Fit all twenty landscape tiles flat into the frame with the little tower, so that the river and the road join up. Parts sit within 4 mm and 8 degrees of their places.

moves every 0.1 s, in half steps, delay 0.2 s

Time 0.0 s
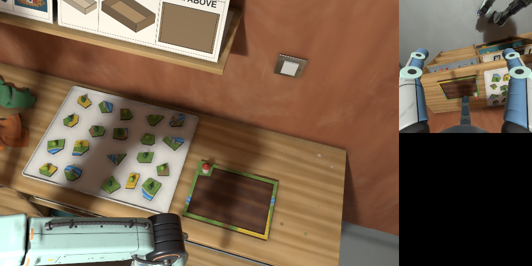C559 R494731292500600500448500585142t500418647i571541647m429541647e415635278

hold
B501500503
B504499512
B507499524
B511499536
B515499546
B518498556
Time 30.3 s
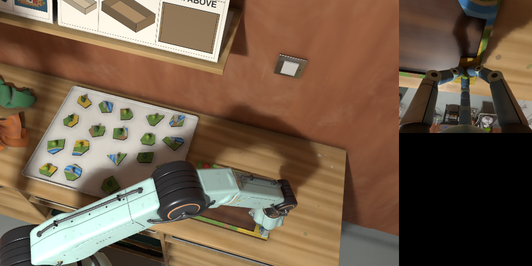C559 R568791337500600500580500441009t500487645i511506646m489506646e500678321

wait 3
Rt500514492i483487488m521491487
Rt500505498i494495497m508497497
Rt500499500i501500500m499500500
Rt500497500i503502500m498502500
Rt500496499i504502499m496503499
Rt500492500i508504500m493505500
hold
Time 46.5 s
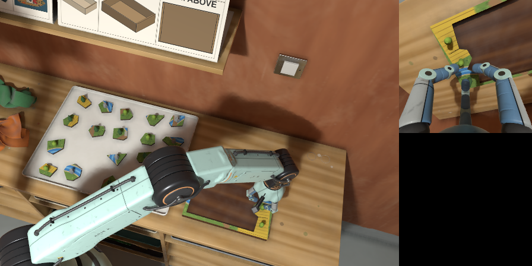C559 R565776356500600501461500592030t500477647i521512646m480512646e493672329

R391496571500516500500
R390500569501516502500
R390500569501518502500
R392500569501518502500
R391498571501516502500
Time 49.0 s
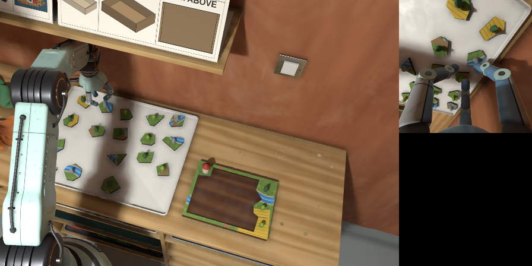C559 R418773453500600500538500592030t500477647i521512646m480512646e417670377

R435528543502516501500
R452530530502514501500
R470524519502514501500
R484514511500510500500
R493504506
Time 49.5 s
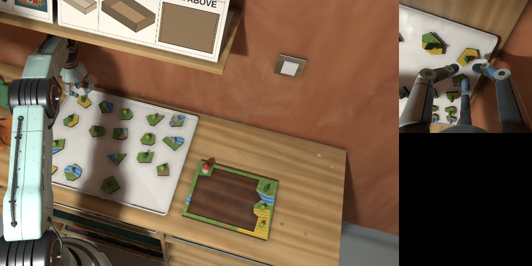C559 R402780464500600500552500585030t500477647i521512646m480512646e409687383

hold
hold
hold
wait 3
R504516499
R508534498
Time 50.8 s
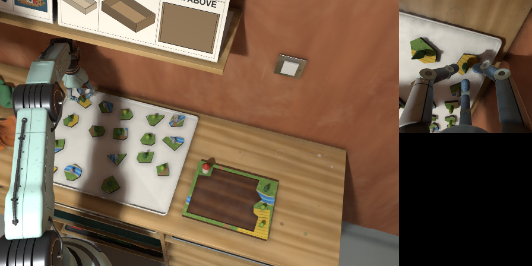C559 R402790464500600499553501585030t500477647i521512646m480512646e409694385

hold
R500500500
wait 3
Rt500505500i496498501m503498501
hold
Rt500505500i496497500m504498500
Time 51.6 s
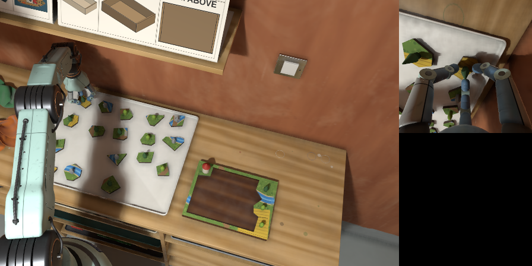C559 R402792464500600500553500585030t500477647i520512646m480511646e408695385

Rt500505500i494497500m505497500
Rt500505500i495497500m505497500
Rt500505500i495497500m505497500
Rt500505500i494497500m505497500
Rt500501499i498499499m502499499
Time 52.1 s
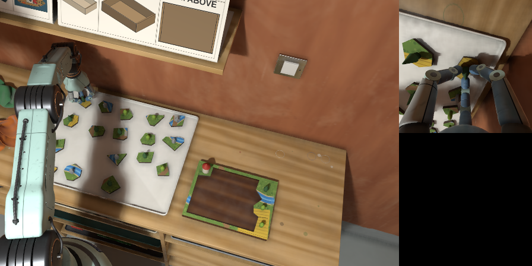C559 R402792464500600500553500585014t500486647i514508647m487508647e408695385

Rt500509495i488493493m511494493
Rt500516490i479487485m520488486
Rt500522487i473484479m526485480
Rt500521488m525486481
Ri474485481
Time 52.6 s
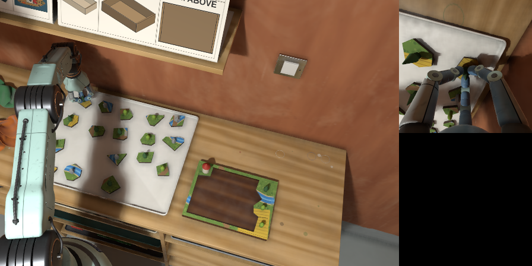C559 R402792464500600500553500585009t500488646i511507647m489506646e408695385

Rt500517491i477486484m522487485
Rt500513493i482488488m518490489
hold
hold
R500482500500506500500
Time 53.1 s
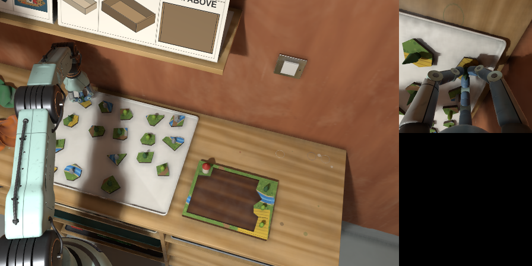C559 R402792464500600500553500585009t500488646i511507647m489506646e408695385

R500462500500512500500
R503440497500514500500
R510432491498514501500
R534434474500516500500
R561448452500516500500
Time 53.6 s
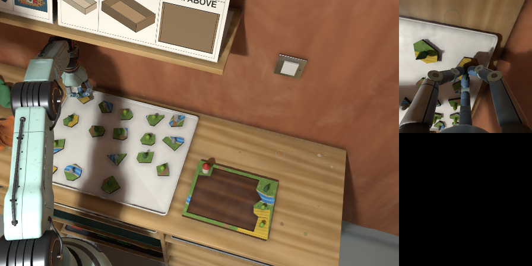C559 R403781463500600500561500579009t500488646i511507647m489506646e409686383

R579468439498514501500t500515492i480488487m519489488
R586488435498514501500t500517490i478486484m522488485
R586498435498514501500t500518490i477486483m523487484
R586500435500514500500t500520488i475484481m525486482
R586500435500514500500
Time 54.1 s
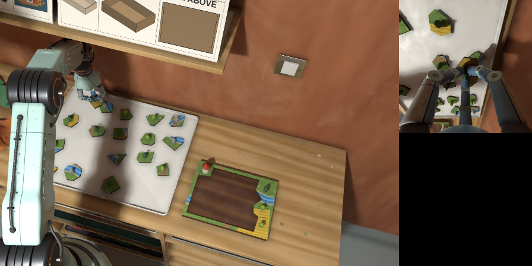C559 R423773447499600501572500570008t500488646i511507646m489506646e420665373

R589500432498516499500
R587500432498516499500t500517490i477486484m522488485
R585502433498514501500t500515492i480488487m518489488
R585500433498514501500t500517490i478487484m521488485
R588500434499514498500t500514493i482488488m517490489
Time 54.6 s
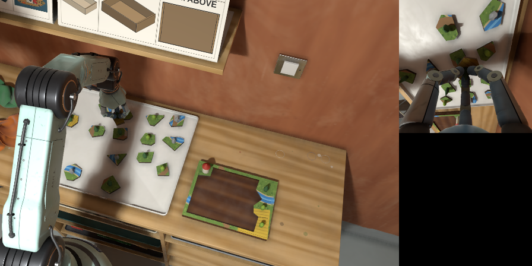C559 R446774429499600500581500559008t500488646i511506647m489506646e432655364

R588500434499514498500t500515492i480488487m519489488
R587500432498514499500t500514493i481488488m517490489
R587500432498516501500t500514492
R587500432500516500500t500516491i479487486m520489487
R587500432499514498500t500517490i478487484m521488485
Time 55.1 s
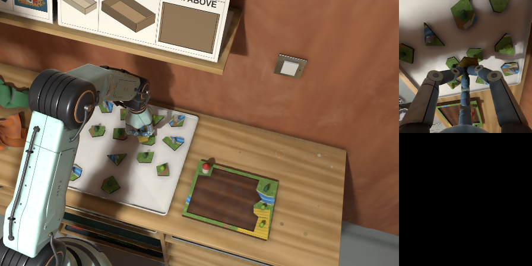C559 R470774410499600500588501547009t500488646i511506647m489506646e444649356

R587500432499514498500t500518489i477486483m522488484
R588500434498514499500t500519489i476485482m523487483
R588502434498514501500t500520488i475485481m524486482
R587502432500514500500
R587500432499516498500
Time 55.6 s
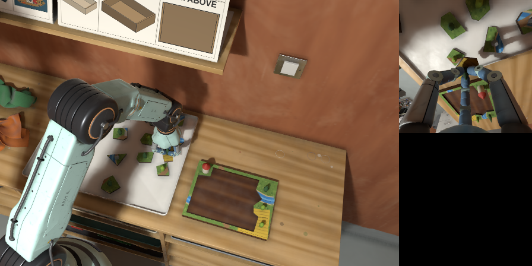C559 R494774392499600500594501535008t500488646i511506646m489506646e456647347

R585500433499516498500
R586500435498514499500
R588500434498514499500
R588502434500514500500
R588500434500514500500
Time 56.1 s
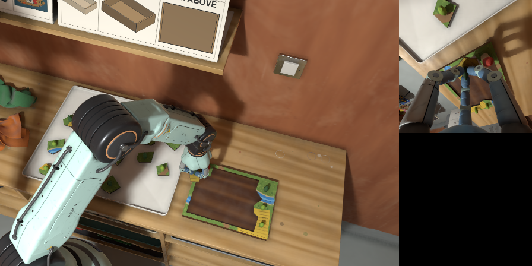C559 R517774373499600500598501521008t500488646i511506646m489506646e468649338

R587500432499514498500
R585502433499516498500
R585500433499516498500
R588504434499514498500
R584508437498514501500
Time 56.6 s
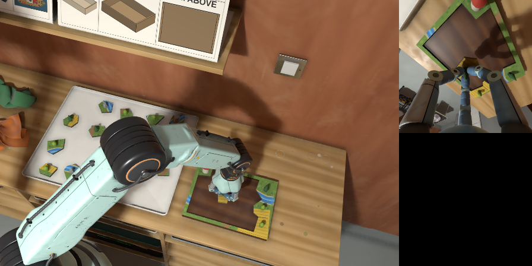C559 R541774354499600501600501507008t500489646i511506646m489506646e481655329

R572514445498514501500
R558518455499514498500
R541516468499514498500
R526510480499512498500
R512506491
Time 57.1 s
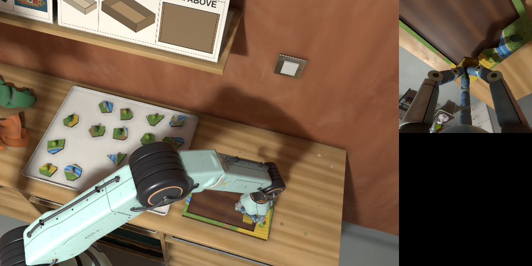C559 R559778341499600500600501494008t500489646i511506646m489506646e491664322

hold
hold
Rm525487482
hold
hold
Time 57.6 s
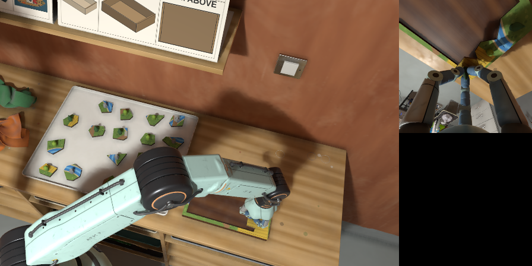C559 R560778339500600500600500491008t500489646i511506646m489506646e492665321

hold
R497510503500498500500
R493522506500494500500
R491530507500494500500
R493534506500496500500
R497532503
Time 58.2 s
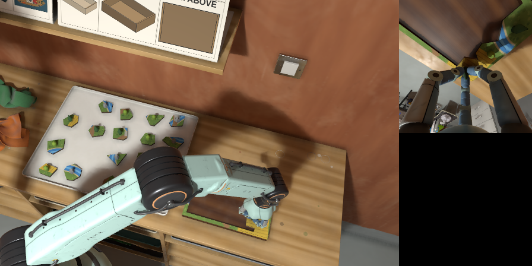C559 R559781340500600500600500494008t500489646i511506646m490506646e493667322

R500524500
R499520498
R499518498
R504512499
R508506498
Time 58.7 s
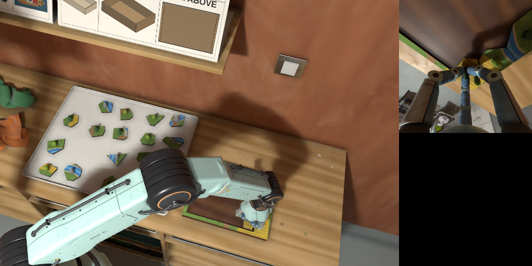C559 R558789341499600500600501495008t500489646i511506646m490506646e495671323

R507502496
R507500494
R503502497
R502506499
hold
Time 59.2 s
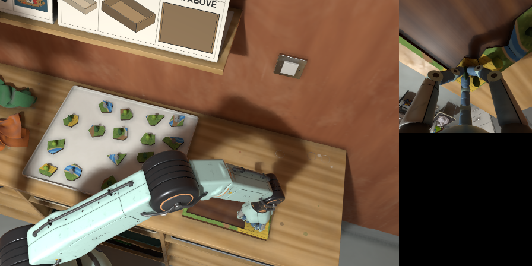C559 R560790340499600500600501495008t500489646i511506646m490506646e496672323

R500504500
hold
hold
hold
R500500500
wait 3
Rt500512494i484490490m516492491
Rt500502499i497498499m503499499
Rt500498500i501501500m499501500
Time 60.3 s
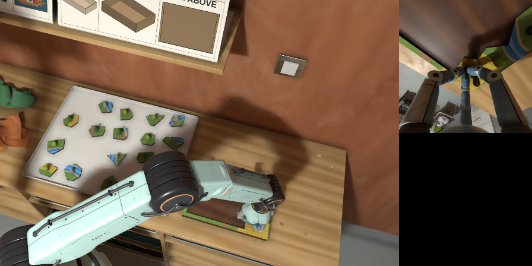C559 R560790340500600500600500495009t500488646i512506647m489506646e496672323

Rt500496500i503502500m497502500
Rt500492499i507504499m494504499
Rt500490500i509505500m491505500
Rt500493500i506504500m493504500
Rt500497501m497502501
R500494500
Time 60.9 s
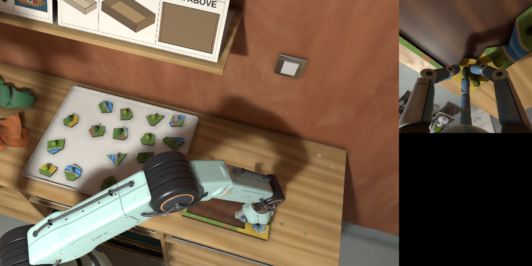C559 R560790340499600500600501495029t500477646i520511647m481511646e496672323

R500482500
R498464501
R493442504500504500500
R476432511500508500500i500499500
R440442525500510500500
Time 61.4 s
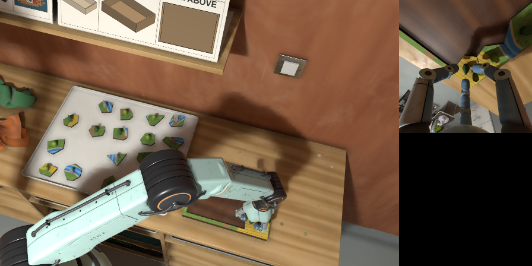C559 R559783340500600500600500494031t500477647i520512646m480512647e493667322

R409462538500510500500
R389482547500510500500
R383494551499510502500
R381498551499510502500
R383500551501510502500
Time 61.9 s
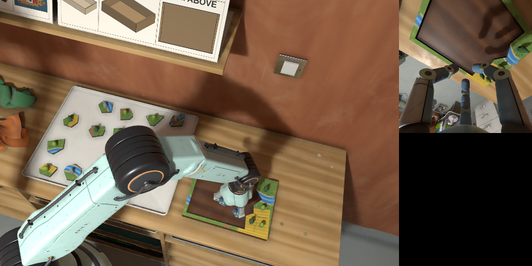C559 R535774351500600500599500485030t500477647i521511646m480512647e478651327

R383500549501510502500
R383500549501508502500
R381498549501508502500
R383498549501510502500
R385500550501510502500
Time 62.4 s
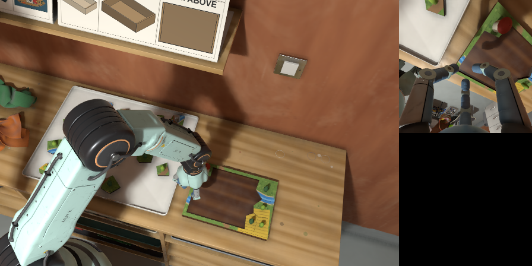C559 R503774365500600500597500476030t500477647i521511646m480512647e461641334

R381500551501510502500
R383500551501510502500
R383500549501510502500
R380500547501510502500
R381500543501510502500
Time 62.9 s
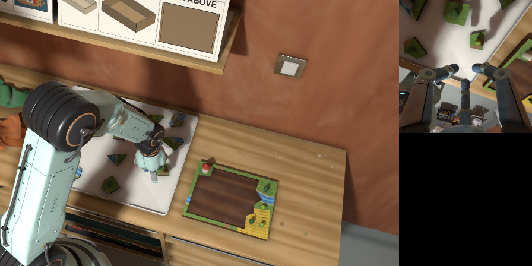C559 R471774379500600500594500467030t500477647i521511646m480512647e444638340

R380500537501510502500
R378498531501508502500
R372498525501508502500
R374500516501510502500
R372500508501510502500
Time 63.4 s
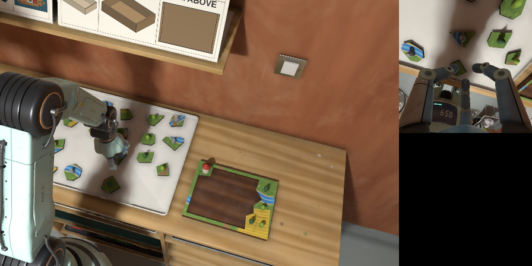C559 R438773388501600500591499459030t500477647i521511646m480512647e428636345

R371500500501510502500
R370500494501510502500
R376504493501510502500
R386512494501510502500
R399522495499510502500
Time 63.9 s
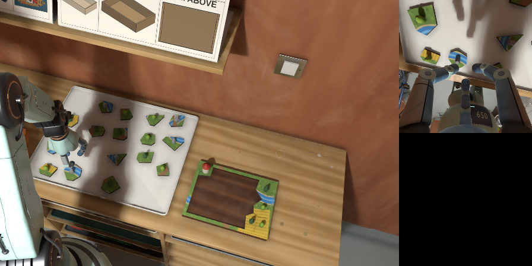C559 R403773388501600500587499450030t500477647i521511646m480512647e411636345

R420530495499510502500
R443534497501508502500
R460528498501508502500
R475516501501506502500
R490508501
